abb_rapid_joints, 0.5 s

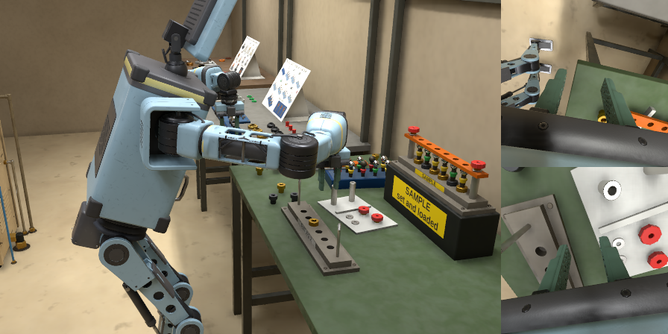R joints 107 40 -85 95 -94 92 -32, 527 -210 102, 0 1 -100, 100 -6 0, 38. L joints 100 79 -73 134 91 -95 -38, 344 342 133, 0 1 -100, 100 -5 0, 46. Torso joints 441. Base. Camera -128 -1566 731, 26 90 -36, 96 -28 0
T_ROB_R: MoveAbsJ [107.1,40.3,-84.9,95.0,-93.6,91.5,-32.2], vmax, fine, tool0;
T_ROB_R: g_MoveTo 38.0;
T_ROB_L: MoveAbsJ [100.2,79.1,-73.2,134.2,91.3,-95.3,-38.0], vmax, fine, tool0;
T_ROB_L: g_MoveTo 45.5;
Set_torso [440.8];
Set_base [0.0,0.0,0.0];

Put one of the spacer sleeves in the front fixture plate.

T_ROB_R: MoveAbsJ [108.4,28.3,-84.6,80.5,-94.0,92.2,-34.7], vmax, fine, tool0;
T_ROB_L: MoveAbsJ [100.2,79.1,-73.2,134.2,91.4,-95.2,-37.9], vmax, fine, tool0;
